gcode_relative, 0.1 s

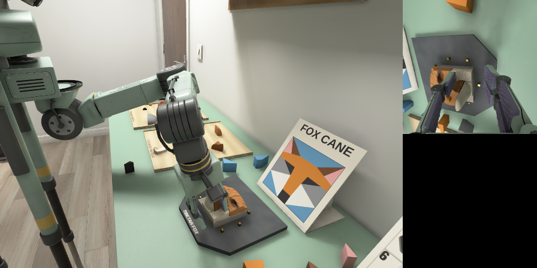R 452 -480 923, 28 -4 -96, -95 17 -28, 52. Base. Camera 216 -781 1311, 50 74 -45, 83 -55 2

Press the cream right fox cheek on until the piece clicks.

G91 G1 X0.7 Y4.0 Z17.9 A0.0 B0.1 C2.2 S51.7
